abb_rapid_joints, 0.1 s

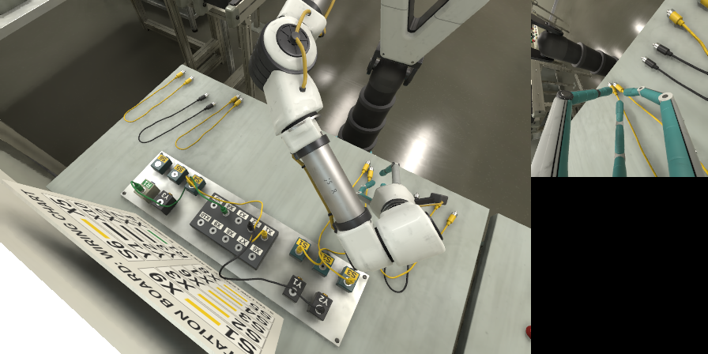R joints 88 4 -114 62 -48 98 -134, 377 79 73, -70 -9 -71, 71 8 -70, 22, tips 0 -22 199, 13 8 199, -13 8 200. Torso joints 387. Base. Camera 772 -46 688, -40 -22 -89, -45 89 -2
MoveAbsJ [88.2,3.6,-114.2,62.3,-48.1,97.8,-133.9], vmax, fine, tool0;
g_MoveTo 22.1;
Set_thumb [0.0,-21.7,199.3];
Set_index [13.0,7.8,199.5];
Set_middle [-13.1,8.2,199.6];
Set_torso [386.6];
Set_base [0.0,0.0,0.0];

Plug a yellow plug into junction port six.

MoveAbsJ [83.2,1.1,-115.5,56.1,-46.5,102.0,-137.5], vmax, fine, tool0;
Set_thumb [0.0,-21.2,199.3];
Set_index [12.4,7.1,199.1];
Set_middle [-12.5,8.6,199.6];
Set_torso [387.4];
